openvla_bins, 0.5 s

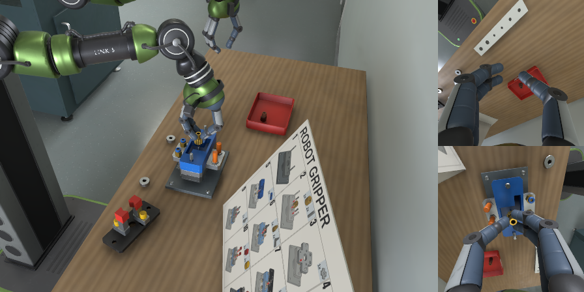R -45 -31 886, -11 73 68, -95 -28 15, 2, tips 0 -10 145, 12 9 146, -12 10 146. L 10 -292 1081, -3 75 67, 87 -31 39, 26, tips 0 22 145, 12 -21 147, -12 -21 146. Base. Camera 692, 3 -75 -66

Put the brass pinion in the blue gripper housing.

128 134 134 129 127 129 0 128 128 128 128 128 128 128 128 128 128 128 128 128 128 128 53 128 128 128 128 128 128 128 128 128 128 128 128
